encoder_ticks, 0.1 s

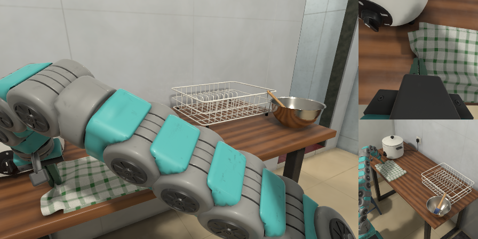R joints -19 14 -16 3 1 34 46, 596 430 19, 46 -5 -89, -2 -100 5, 2. Torso joints 182. Camera 61 345 341, 84 -42 -34, -45 -89 -1
1830,2211,1870,2086,2065,2431,2572,2,182

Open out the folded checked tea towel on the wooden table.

1831,2208,1874,2084,2065,2432,2567,0,182
